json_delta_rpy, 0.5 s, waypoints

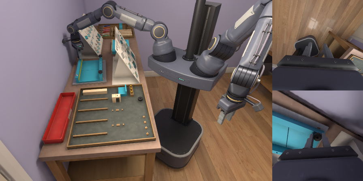R 356 -726 76, 0 0 -100, -23 -97 0, 28. L 378 370 141, 0 0 -100, 91 -42 0, 39. Base. Camera 1025 400 713, -60 -50 -62, -64 77 0

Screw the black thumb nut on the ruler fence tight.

{"right": {"position": {"x": 0.5, "y": 1.0, "z": -0.3}, "rotation": {"roll": 0.1, "pitch": 0.0, "yaw": -56.2}, "grip": 0.18}, "left": {"position": {"x": 0.1, "y": 0.2, "z": -0.2}, "rotation": {"roll": -0.1, "pitch": 0.0, "yaw": 0.1}}}
